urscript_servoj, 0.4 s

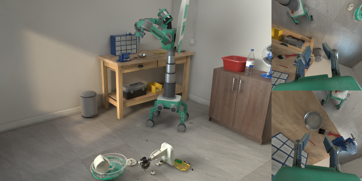R joints 125 43 71 102 -65 -91 54, 485 -256 1187, 0 -1 -100, -1 100 -1, 45. L joints 143 52 57 124 -59 -84 61, 371 282 1177, 0 0 -100, 0 100 0, 36. Torso joints 381. Base. Camera -514 3098 1594, 29 -90 -33, -95 -31 0
servoj([2.1795, 0.7493, 1.2366, 1.7725, -1.1328, -1.5854, 0.9460]) # right
rq_move(156) # right
servoj([2.4974, 0.9124, 0.9947, 2.1706, -1.0246, -1.4600, 1.0655]) # left
rq_move(176) # left
set_torso([0.381])
set_base([0.000, 0.000, 0.0000])

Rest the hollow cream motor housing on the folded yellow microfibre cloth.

servoj([2.1785, 0.7612, 1.2353, 1.7753, -1.1366, -1.5826, 0.9383]) # right
servoj([2.4952, 0.8961, 0.9982, 2.1664, -1.0198, -1.4581, 1.0731]) # left
set_base([-0.024, 0.051, 0.1569])
